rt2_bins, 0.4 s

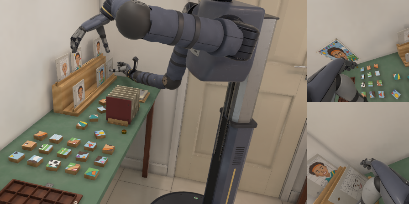R 396 -715 886, 92 -38 -8, -39 -92 0, 96, tips 15 -25 115, 21 119 117, 4 120 117, -13 120 113, -28 114 95. L 508 -30 1182, 0 0 -100, -100 0 0, 96, tips 15 12 123, 21 -106 124, 4 -106 125, -13 -107 122, -28 -104 102. Base. Camera 466 1025 1470, -17 -89 -42, -98 15 8

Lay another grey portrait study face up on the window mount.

0 137 125 126 128 128 128 0 128 128 128 128 128 128 128 128 128 128 128 128 128 128 128 128 128 128 128 128 128 0 128 128 128 128 128 128 128 128 128 128 128 128 128 128 128 128 128 128
